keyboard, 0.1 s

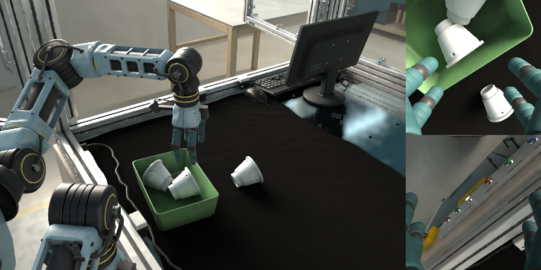R -149 553 336, 0 100 0, 20 0 98, 112, tips 19 -66 131, 19 66 131, -19 66 131, -19 -66 131. L -31 530 755, 4 100 4, 21 -4 98, 72, tips 19 44 131, 19 -44 130, -19 -43 131, -19 43 131. Camera 673, 0 55 84, 100 0 0

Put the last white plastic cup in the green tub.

L> d19 f1 w2 q6 l2 x1
